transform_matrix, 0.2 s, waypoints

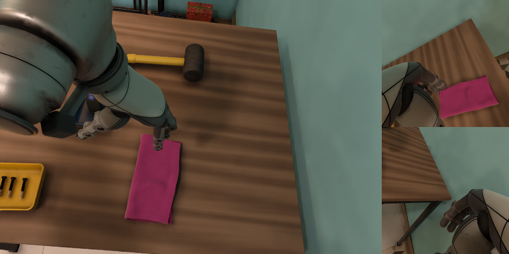R 412 24 942, 0 0 -100, 100 1 0, 44, tips 14 21 134, 25 81 135, 6 81 135, -11 81 131. L 532 366 1014, -30 20 -93, -80 47 36, 104, tips 9 10 133, 25 -111 135, 6 -112 135, -12 -113 132. Camera 459 176 1414, 38 30 -87, 75 -66 9
right matrix: -0.006 1.000 -0.005 0.412 1.000 0.006 -0.001 0.024 -0.001 -0.005 -1.000 0.942; gripper: 0.044; thumb: 0.014 0.021 0.134; index: 0.025 0.081 0.135; middle: 0.006 0.081 0.135; ring: -0.011 0.081 0.131
left matrix: -0.513 -0.804 -0.302 0.532 -0.858 0.471 0.204 0.366 -0.022 0.364 -0.931 1.014; gripper: 0.104; thumb: 0.009 0.010 0.133; index: 0.025 -0.111 0.135; middle: 0.006 -0.112 0.135; ring: -0.012 -0.113 0.132

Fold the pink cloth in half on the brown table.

right matrix: -0.006 1.000 -0.003 0.412 1.000 0.006 -0.001 0.024 -0.001 -0.003 -1.000 0.942; gripper: 0.043; index: 0.024 0.080 0.135
left matrix: -0.475 -0.848 -0.236 0.507 -0.880 0.454 0.139 0.390 -0.011 0.274 -0.962 1.027; thumb: 0.008 0.010 0.133; index: 0.025 -0.112 0.135; ring: -0.012 -0.112 0.132
